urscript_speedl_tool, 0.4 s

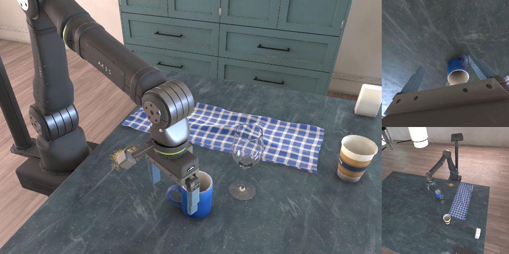R -42 528 493, 0 100 0, -69 0 73, 110. Camera 675, 0 58 81, 100 1 0

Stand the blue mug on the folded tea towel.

speedl(in_tool([-0.027, 0.005, 0.002, 0.00, 0.00, -0.70]), a=5)
rq_move(0)
